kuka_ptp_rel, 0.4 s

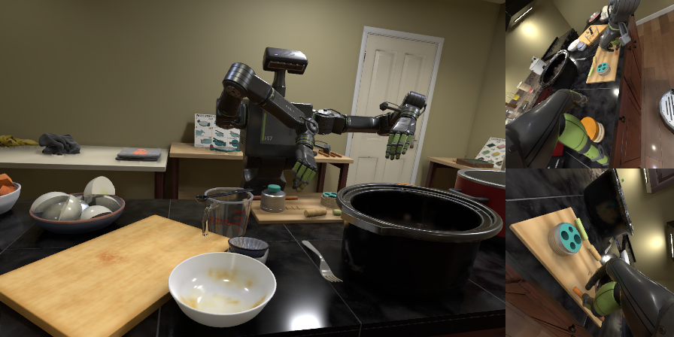R joints 116 5 -116 112 71 -86 94, 433 -26 55, 4 -42 -91, 100 9 0, 1, tips 16 34 122, 16 56 123, 6 44 73, -10 40 65, -21 39 58. L joints 78 89 -54 111 114 -78 -25, 378 358 171, 0 -1 -100, -65 76 0, 96, tips 15 12 123, 21 -106 124, 4 -106 125, -13 -107 122, -28 -104 102. Torso joints 472. Base. Camera 1348 -400 325, -95 23 -22, 21 97 8

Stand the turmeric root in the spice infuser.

R: PTP_REL {A1 -1.51, A2 0.06, A3 -1.29, A4 0.16, A5 -1.86, A6 0.48, A7 1.02}
R: GRIP(12.9)
R: SET_thumb({thumb_x -0.6, thumb_y -5.5, thumb_z 1.2})
R: SET_index({index_x -1.1, index_y 7.3, index_z 1.1})
R: SET_middle({middle_x 0.1, middle_y -0.1, middle_z 0.9})
R: SET_ring({ring_x 0.0, ring_y -0.1, ring_z 1.0})
R: SET_little({little_x 0.0, little_y 0.0, little_z 2.0})
